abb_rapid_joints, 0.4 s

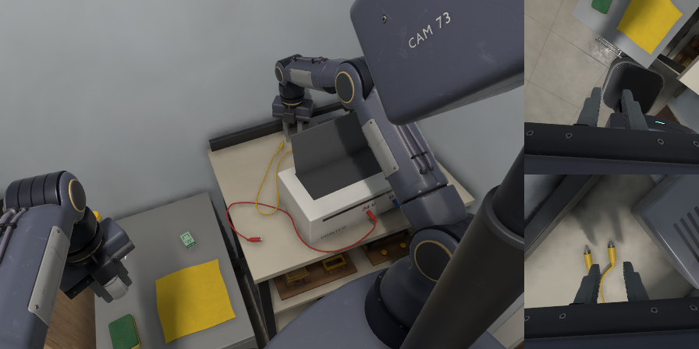R joints 0 61 -17 50 -6 66 45, 645 -293 64, 1 -1 -100, -78 -63 0, 30. L joints -81 -18 -68 110 -36 85 36, 332 299 268, -2 1 -100, 26 -97 -1, 27. Torso joints 505. Base. Camera -61 205 825, 60 -32 -74, -54 -83 -9
T_ROB_R: MoveAbsJ [0.4,60.8,-16.9,50.4,-5.9,66.3,44.9], vmax, fine, tool0;
T_ROB_R: g_MoveTo 29.7;
T_ROB_L: MoveAbsJ [-81.2,-17.9,-68.1,110.0,-36.3,85.2,36.2], vmax, fine, tool0;
T_ROB_L: g_MoveTo 26.7;
Set_torso [505.2];
Set_base [0.0,0.0,0.0];

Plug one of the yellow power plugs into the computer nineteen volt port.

T_ROB_R: MoveAbsJ [1.7,63.1,-16.6,49.9,-5.5,64.4,44.4], vmax, fine, tool0;
T_ROB_R: g_MoveTo 25.7;
T_ROB_L: MoveAbsJ [-81.3,-17.9,-68.1,110.0,-36.3,85.2,36.2], vmax, fine, tool0;
Set_base [0.1,0.0,0.0];
